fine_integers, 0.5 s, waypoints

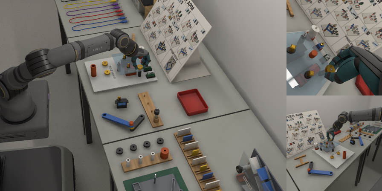R 582 68 65, 1 0 -100, 93 36 1, 18, tips 14 22 104, 18 53 105, 4 52 105. Camera 353 -1159 1134, 14 69 -71, 99 -16 4
58214,6808,6453,17724,25845,46,1794,1360,2223,10424,1784,5338,10534,365,5216,10533

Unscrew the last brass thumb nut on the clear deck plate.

58140,6815,6374,9702,29871,19,315,1424,3802,9956,1706,4236,10180,414,4503,10247
